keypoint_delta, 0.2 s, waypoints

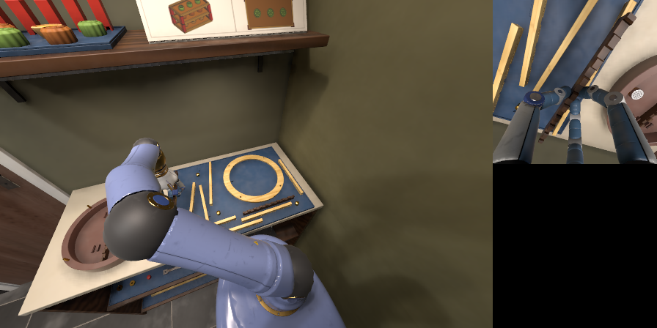R -304 588 374, 0 100 -1, -97 0 -25, 12, tips 0 -15 147, 12 7 145, -11 7 145. Base. Camera 1531, 0 73 68, 100 0 0

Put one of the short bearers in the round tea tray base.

R498500499489501497513501503t500505498i501497500m500497499 B493545500
